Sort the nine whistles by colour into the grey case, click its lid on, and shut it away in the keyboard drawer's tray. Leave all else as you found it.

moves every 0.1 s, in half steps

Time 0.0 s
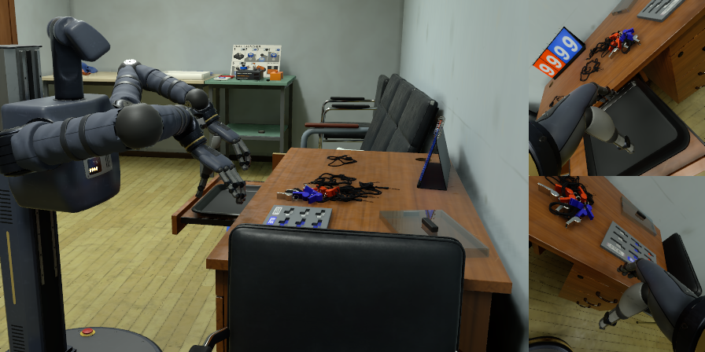C515 R472613619500600500595500470096t515488623i521606624m504606625r487607622l472604602e437556547 L472612704500600500405500530096t515512623i521394624m504394625r487393622l472396602e389547763

hold
R500496500 L500496500
R500488500e500488500 L500488500e500488500
R500476500e500476500 L500476500e500474500
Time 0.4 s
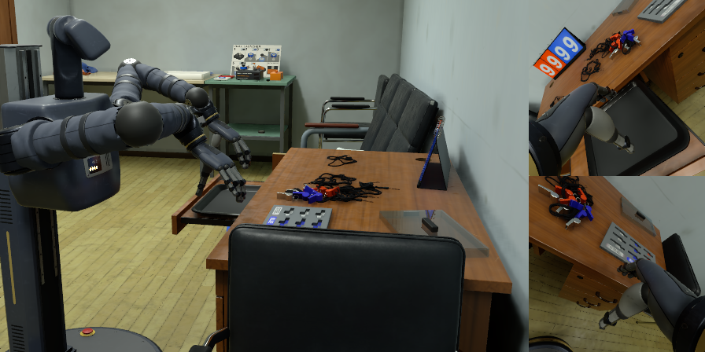C515 R472611619500600500595500470096t515488623i521606624m504606625r487607622l472604602e437555547 L472610704500600500405500530096t515512623i521394624m504394625r487393622l472396602e389546763

R500466500e500464500 L500466500e500464500
R499456498e500460500 L500456500e498462501
R500446500e499452498 L500446500e497458499
R500452500e500454500 L499450498e497456499
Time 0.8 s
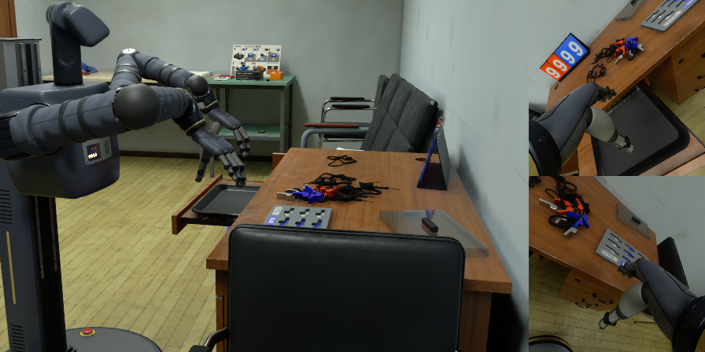C515 R472601619500600500595500470096t515488623i521606624m504606625r487607622l472604602e437546547 L472600704500600500405500530096t515512623i521394624m504394625r487393622l472396602e388538763

R500458500e500458500 L499458498e500458500
R500460500e500460500 L500462500e500460500
R500458500e500460500 L500460500e500460500
R500460500e500460500 L500460500e500458500
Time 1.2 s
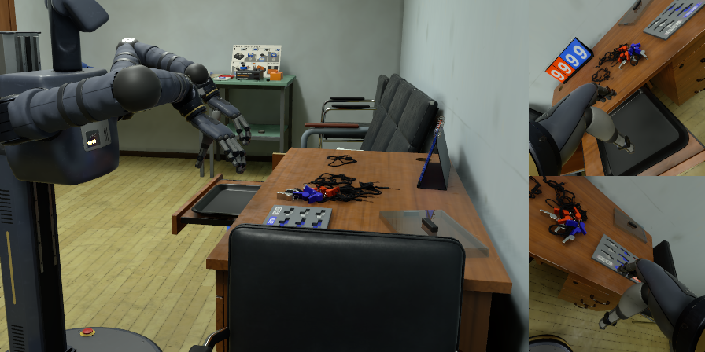C515 R472592619500600500595500470096t515488623i521606624m504606625r487607622l472604602e437537547 L472591704500600500405500530096t515512623i521394624m504394625r487393622l472396602e388529763

R497460499e500460500 L500458500e500460500
R499462498e500460500 L500460500e500460500
R500460500e500460500 L500460500e500460500
R500460500e500460500 L499460498e500460500
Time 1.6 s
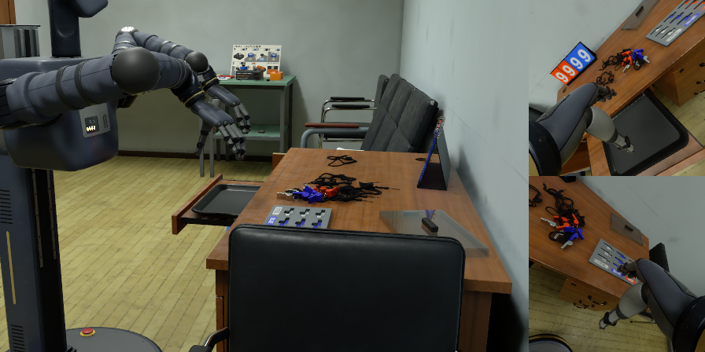C515 R472583619500600500595500470096t515488623i521606624m504606625r487607622l472604602e437528547 L472582704500600500405500530096t515512623i521394624m504394625r487393622l472396602e388520763

R500462500e500462500 L499462498e500460500
R500462500e500462500 L500462500e500462500
R500462500e500462500 L500462500e500462500
R500462500e500462500 L500462500e500462500
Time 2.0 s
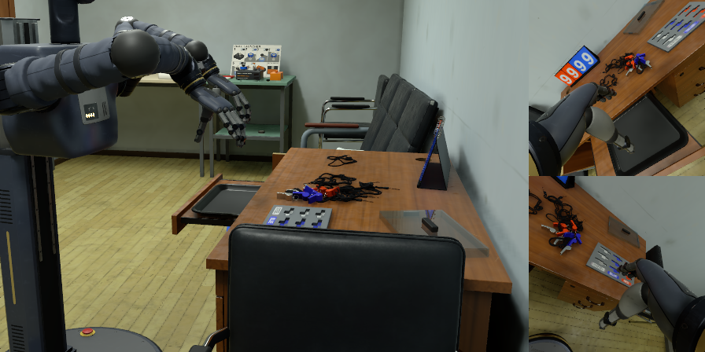C515 R472575619500600500595500470096t515488623i521606624m504606625r487607622l472604602e437520547 L472574704500600500405500530096t515512623i521394624m504394625r487393622l472396602e388512763

R500462500e500462500 L500462500e500462500
R500464500e500464500 L500464500e500462500
R500466500e500464500 L500466500e500464500
R500472500e502468499 L500472500e501466502
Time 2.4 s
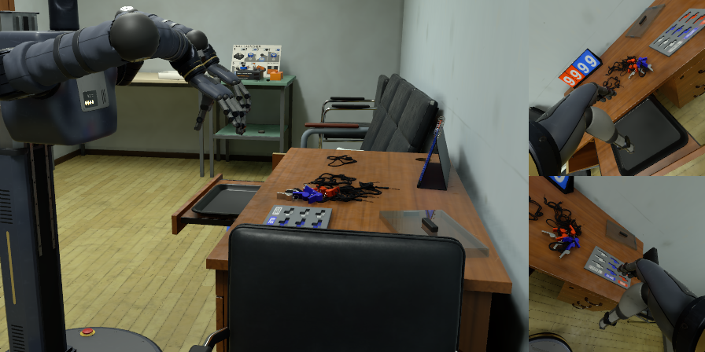C515 R472568619500600500595500470096t515488623i521606624m504606625r487607622l472604602e437512547 L472567704500600500405500530096t515512623i521394624m504394625r487393622l472396602e388504763

R500482500e503478501 L499482498e504472502
hold
hold
hold
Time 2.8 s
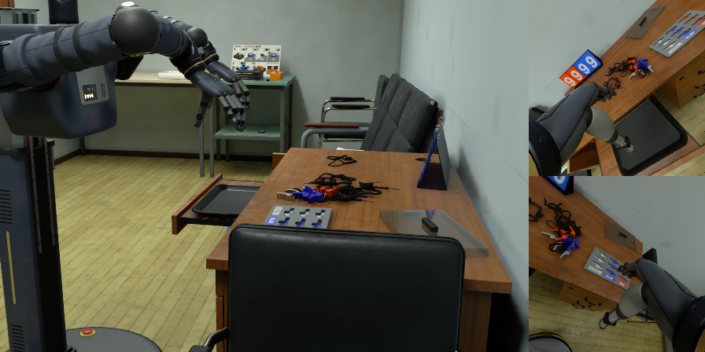C515 R472566619500600500595500470096t515488623i521606624m504606625r487607622l472604602e437510547 L472566704500600500405500530096t515512623i521394624m504394625r487393622l472396602e389500763

hold
hold
B503500497
B514500484
B529499466
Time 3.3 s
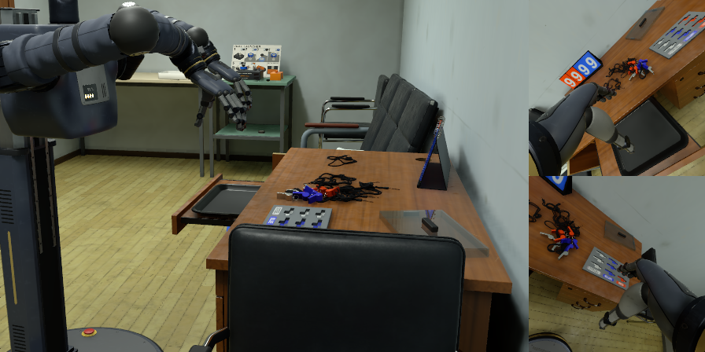C515 R473566618500600500595500468096t515488623i521606624m504606625r487607622l472604602e438510545 L474565702501600499405501532096t515512623i521394624m504394625r487393622l472396602e393500762

R507504493 B541498452
R510506489 B545498448
L506500494 B540498456
B526499471
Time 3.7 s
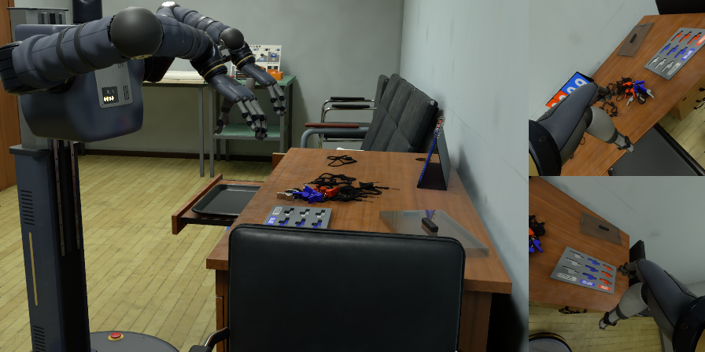C515 R486567597499600500590501457096t515488623i521606624m504606625r487607622l472604602e440510529 L498566681500600500410500544096t515512623i521394624m504394625r487393622l472396602e427500750

hold
R489494512 L488496510
R492494510
hold
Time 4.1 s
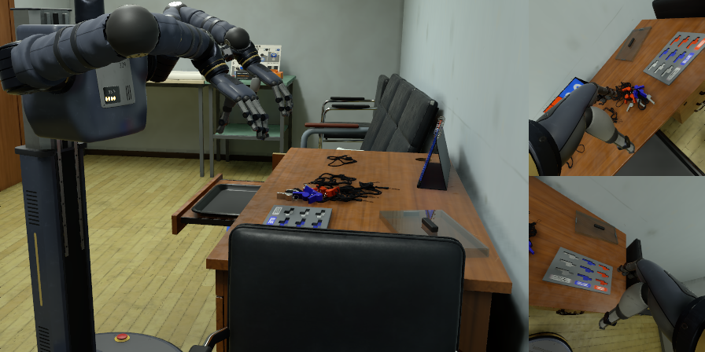C515 R487566593500600500589500454096t515488623i521606624m504606625r487607622l472604602e441510527 L502565676500600500411500546096t515512623i521394624m504394625r487393622l472396602e431500748

hold
hold
hold
hold
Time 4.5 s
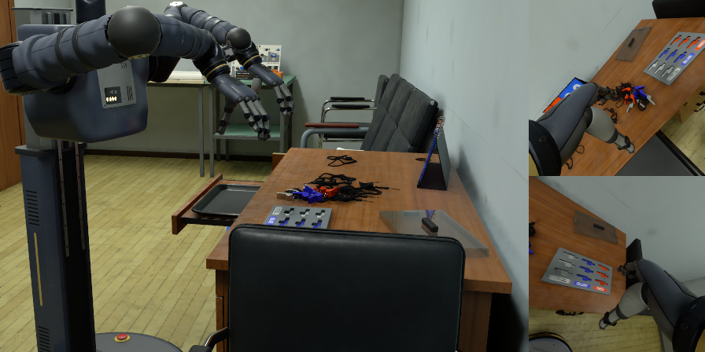C515 R488566592500600500589500454096t515488623i521606624m504606625r487607622l472604602e441509527 L503565676500600500412500547096t515512623i521394624m504394625r487393622l472396602e431500748

hold
hold
hold
Li499500500m500513500r500505501
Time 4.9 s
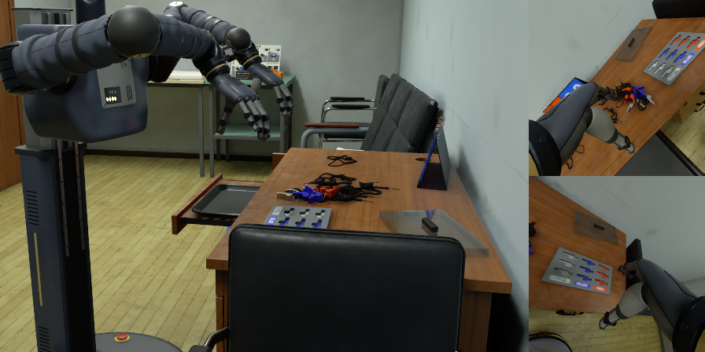C515 R488566592500600500589500454096t515488623i521606624m504606625r487607622l472604602e441509527 L503565676500600500412500547096t515512623i521394624m504394625r487393622l472396602e431500748

Li496500500m500539491r500528499l501515506
Li495500500m501556468r501560477l505546502
Li496500500m502545454r502557452l507562477
Lm502521461r505531448l506545454
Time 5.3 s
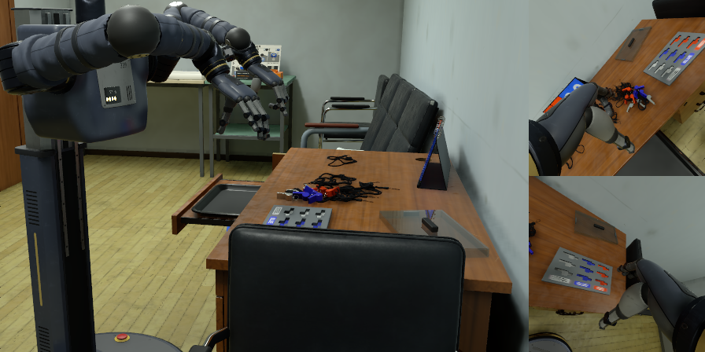C515 R488566592500600500589500454096t515488623i521606624m504606625r487607622l472604602e441509527 L503565676500600500412500547074t515512623i516395624m505452594r489454597l475445602e431500748

Lr502506470l504516459
Lr500500490l500500479
Lr500500498l500499494
R497498492 L507504500t500494501i499511501r500500499l501500498
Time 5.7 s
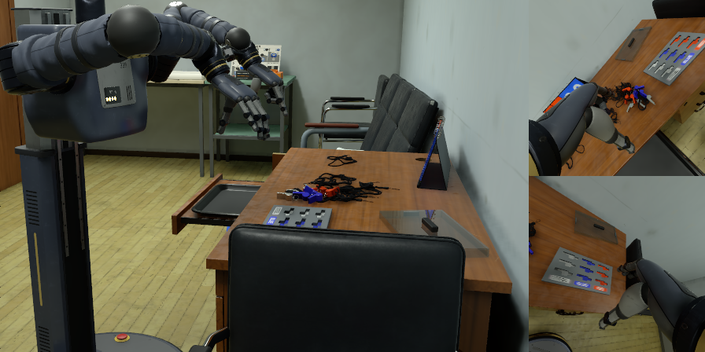C515 R488566592500600500589500454096t515488623i521606624m504606625r487607622l472604602e441509527 L503565676500600500412500547072t515512623i516395624m506457575r490460567l478461561e431500748

R491490478 L522516501t500488501i499517501r500500499
R482480457 L540534501500502500500t500487501i500515501
R475472431 L562552501500504500500t500487500i500513500
R469464413 L578564503500504500500t500487500i500513500
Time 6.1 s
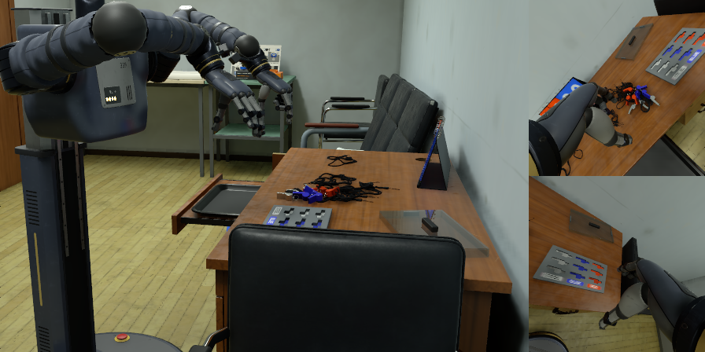C515 R485563586500600500589500454096t515488623i521606624m504606625r487607622l472604602e434508519 L509570676500600500412500548050t515499624i515412625m506457575r490460566l479461560e440504748

R465460404 L586570505500504500500t500487500i500512500
R462456401 L587570507502504499500t500488500i500511500
R460454402 L584566506502504499500t500490500i500505500
R460452402 L576558504t500495500i500501500
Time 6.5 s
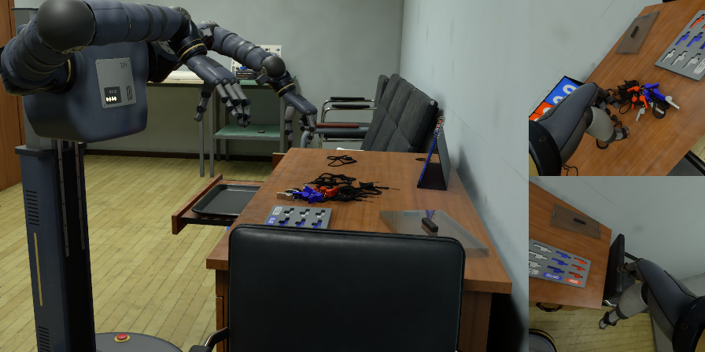C515 R477553562500600500589500454096t515488623i521606624m504606625r487607622l472604602e414506503 L529587677499600500414499551025t515482624i515428625m506457574r490460566l479461560e456516746

R460456402 L558546502499502498500t500494499i501510498m500500499r500500499l500500499
R459458401 L537532503501502497500t500501500i500502500m499500500r499500500l500500499
R458456399 L515514502t500495499i500505499
R459456401 Lt501480496i502516496m500500498r500500498l500500498
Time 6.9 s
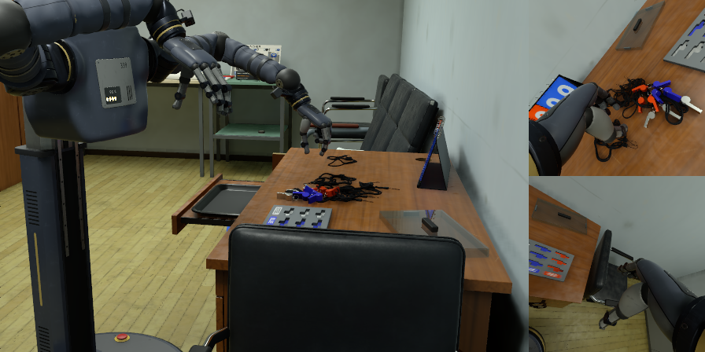C515 R468544541500600500589500454096t515488623i521606624m504606625r487607622l472604602e392508493 L538595678499600500414499552019t515479624i515432625m506457574r490460566l479461559e463523744

R465460406 Lt500500501i500499500m501500500r501500500l500500501
R472466421 Lt500504501i499493501m500500501r500500501
R480474442 Lr500500501
R489482464e468498499 Li499495501
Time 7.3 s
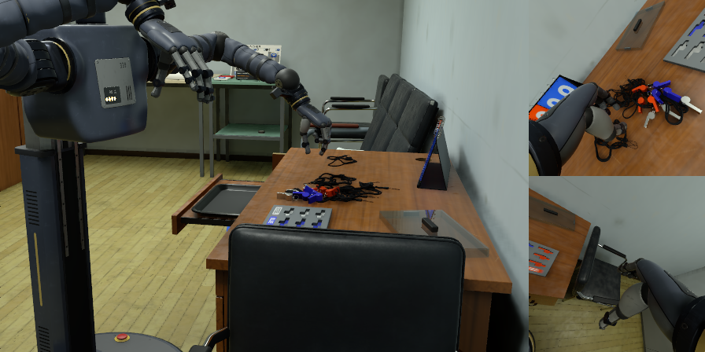C515 R461536524500600501589500454096t515488623i521606624m504606625r487607622l472604602e376512490 L538594678500600500414500552017t515476624i515431625m506457574r490460566l478461560e463523744

R497492483
hold
hold
R500500500
hold
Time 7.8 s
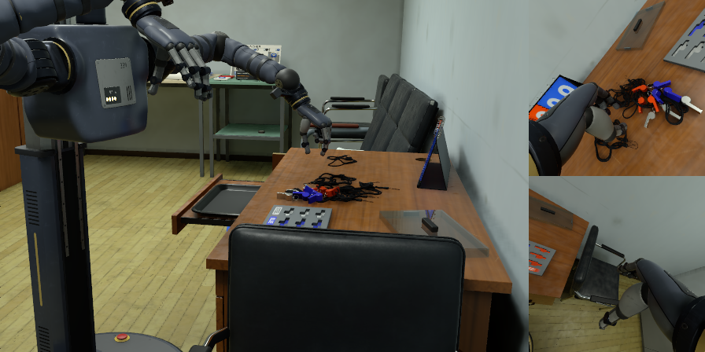C515 R461535522500600500589500454096t515488623i521606624m504606625r487607622l472604602e374511490 L538594678500600500414500552019t515477624i515429625m506457574r490460566l478461560e463523744

L497500495500498500500
L489502486499492498500
L481510477496488498500
L475528475499486498500
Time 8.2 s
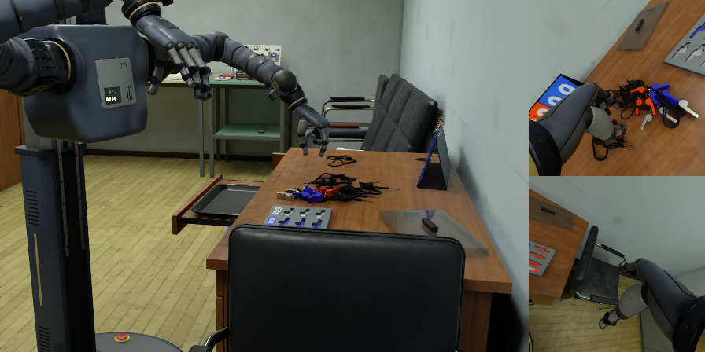C515 R461535522500600500589500454096t515488623i521606624m504606625r487607622l472604602e374511490 L536595675501600499412501547019t515477624i515429625m506457574r490460566l478461560e463523744

L476542477499488498500
L487546487
L497538495500498500500
L501520502
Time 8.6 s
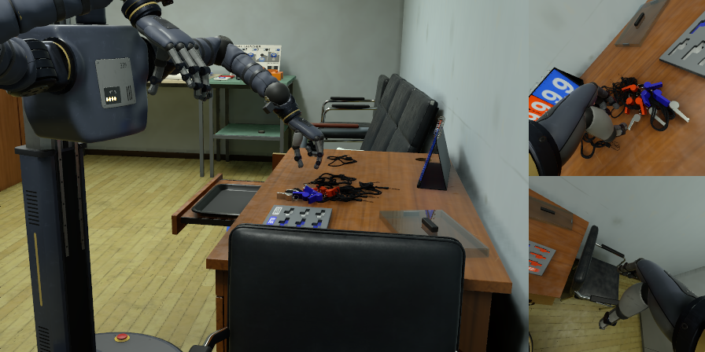C515 R461535522500600500589500454096t515488623i521606624m504606625r487607622l472604602e374511490 L533604672502600499409502542019t515477624i515429625m506457574r490460566l478461560e465527743

hold
hold
L499500498
hold
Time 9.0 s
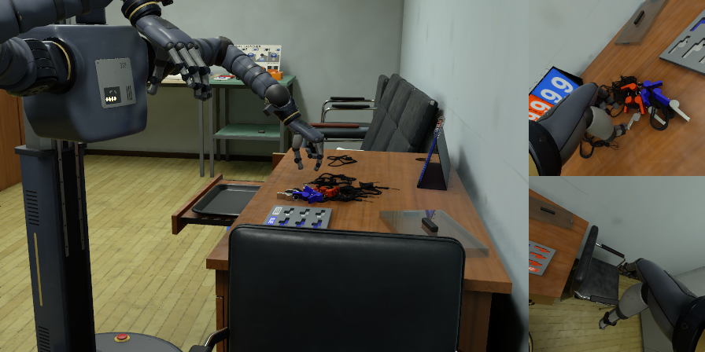C515 R461535522500600500589500454096t515488623i521606624m504606625r487607622l472604602e374511490 L533605672502600499409502542019t515477624i515429625m506457574r490460566l478461560e465527743

hold
hold
L497514495
L495530489
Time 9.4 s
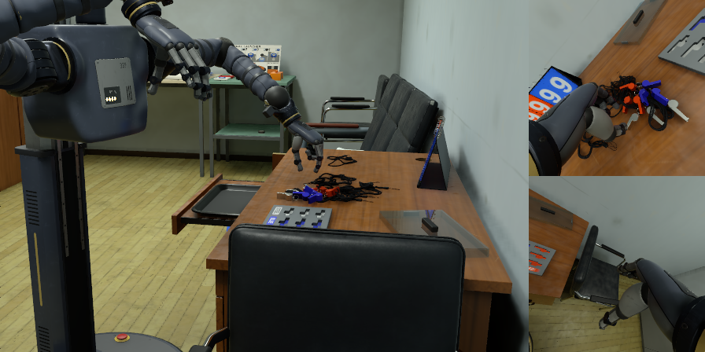C515 R461535522500600500589500454096t515488623i521606624m504606625r487607622l472604602e374511490 L532607671502600499409502542019t515477624i515429625m506457574r490460566l478461560e466528743

L494544483499500503500
L494550483
L495544489
L497532495
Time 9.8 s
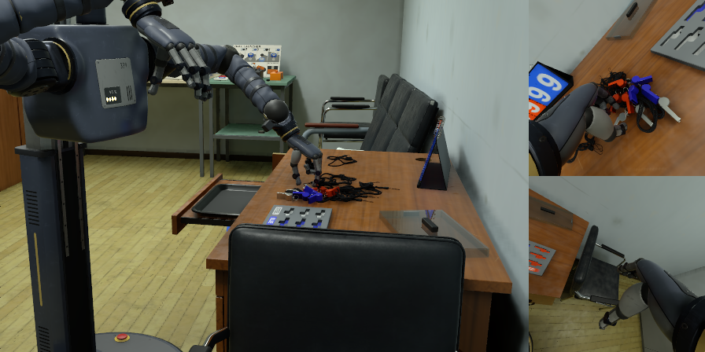C515 R461535522500600500589500454096t515488623i521606624m504606625r487607622l472604602e374511490 L532616668500600499409501542019t515477624i515429625m506457574r490460566l478461560e469533741

L499522498
L500516500
L501508502
hold
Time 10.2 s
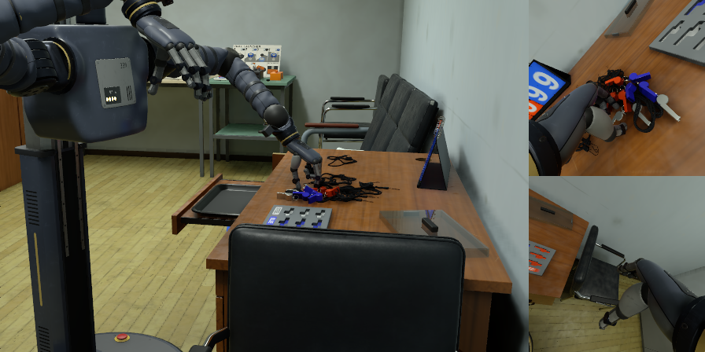C515 R461535522500600500589500454096t515488623i521606624m504606625r487607622l472604602e374511490 L532619668500600499409501542019t515477624i515429625m506457574r490460566l478461560e470535740

hold
hold
Lt500499500i500502500
Lt500496500i500505500
hold
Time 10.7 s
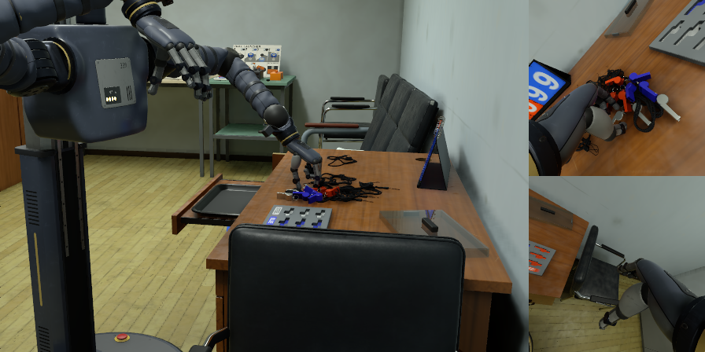C515 R461535522500600500589500454096t515488623i521606624m504606625r487607622l472604602e374511490 L532619668500600499409501542015t515474624i515432625m506457574r490460566l478461560e470535740

Lt500496500i500505500
Lt500497500i500505500
Lt500497500i500505500
Lt499497500i500505500
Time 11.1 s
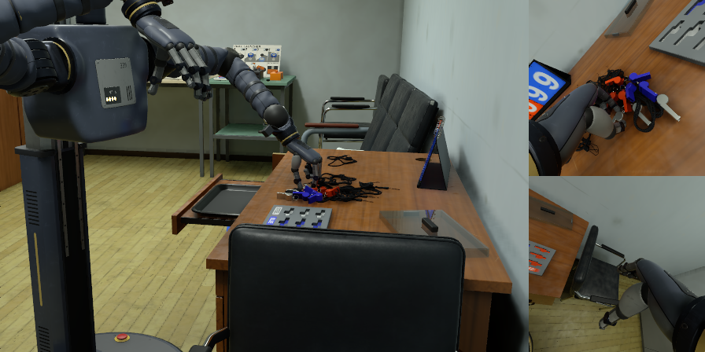C515 R461535522500600500589500454096t515488623i521606624m504606625r487607622l472604602e374511490 L532619668500600499409501542008t515471624i515438626m506457574r490460566l478461560e470535740

Lt499497500i500506500
Lt500499500i500502499
Lt501495499i501506498m500500498r500500498l500500498
Lt501493498i501507497m500500497r500500497l501500497
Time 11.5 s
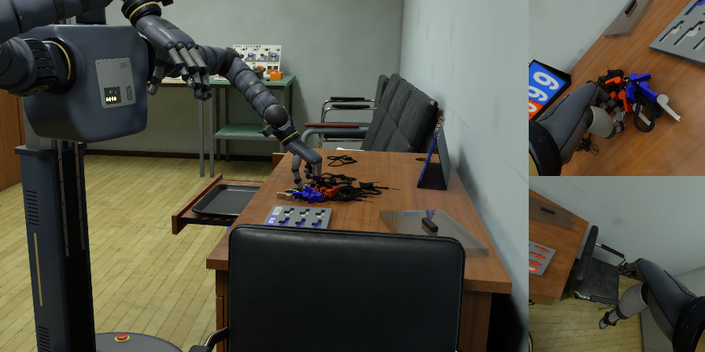C515 R461535522500600500589500454096t515488623i521606624m504606625r487607622l472604602e374511490 L532619668500600499409501542007t515470624i516440625m506457574r490460565l478461559e470535740

L500490500t501492498i501507498m500500497r500500497
L500476500m500500497r500500497l501499497
L503458508m500500497r500500497
L506444517m500500497r500500497l500500498
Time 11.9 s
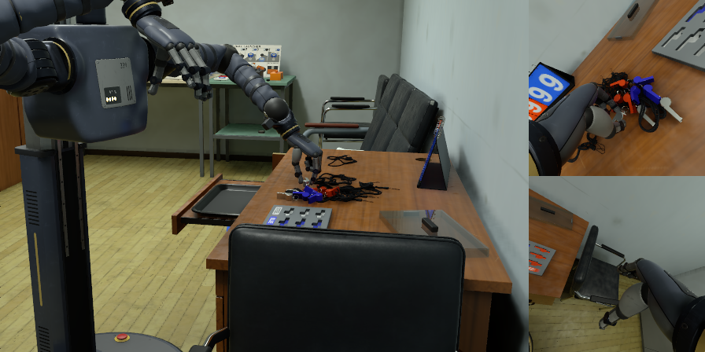C515 R461535522500600500589500454096t515488623i521606624m504606625r487607622l472604602e374511490 L532613669501600499409501542007t515470624i516440625m506456570r490460561l479460555e469533741

L507444519m500500497r500500497l500500498
L505454516499500498500
L504472510m500500497r500499498l500499498
hold
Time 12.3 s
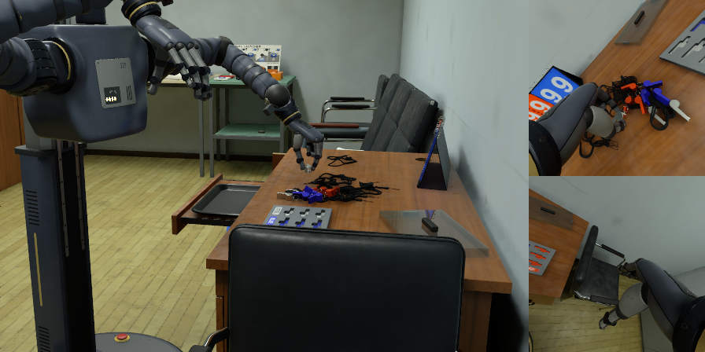C515 R461535522500600500589500454096t515488623i521606624m504606625r487607622l472604602e374511490 L533604672501600499409502542007t515470624i516440625m506456566r490460558l479460553e465527743

hold
Lm500499498r499498499l500499499
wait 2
L501500483502502499500
L500498462502506496500
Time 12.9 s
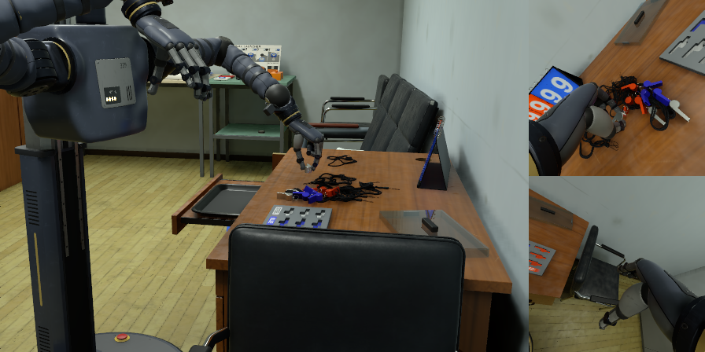C515 R461535522500600500589500454096t515488623i521606624m504606625r487607622l472604602e374511490 L533605671502600499410502543007t515470624i516440625m506455564r490458557l478458552e466528743

L501498438504510495500
L501500419503512493500
L501502405505514492500
L504500398505516492500e554568450
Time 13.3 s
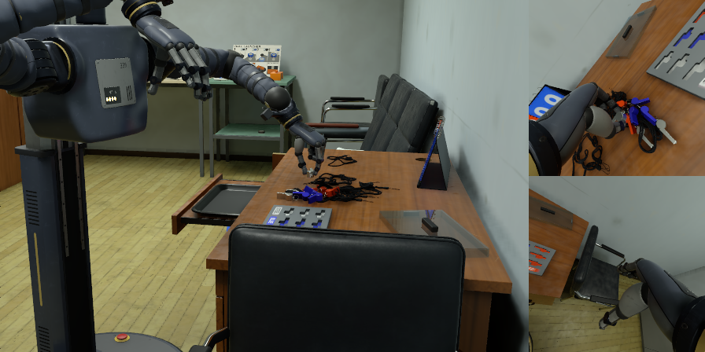C515 R461535522500600500589500454096t515488623i521606624m504606625r487607622l472604602e374511490 L534605655506600501414505550007t515470624i516440625m506455564r490458557l478458552e474539737

L506500393505518492500e558564438
L504500389506518491500
L501500388506516491500
L501500393506516494500
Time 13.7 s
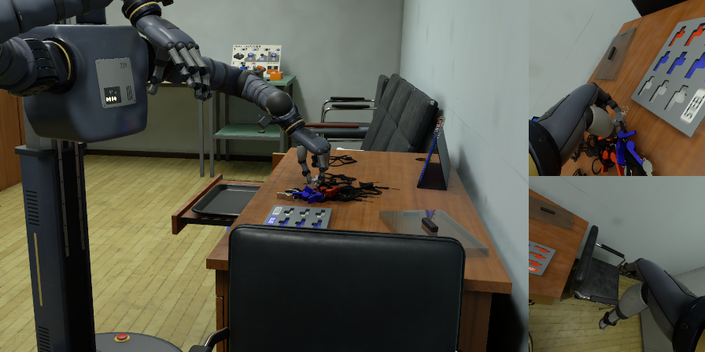C515 R461535522500600500589500454096t515488623i521606624m504606625r487607622l472604602e374511490 L535605634511599504420507560007t515470624i516440625m506455564r490458557l478458552e486553722

L501508400506516494500
L503518411505512492500
L501528431502508496500
L499536449501506497500
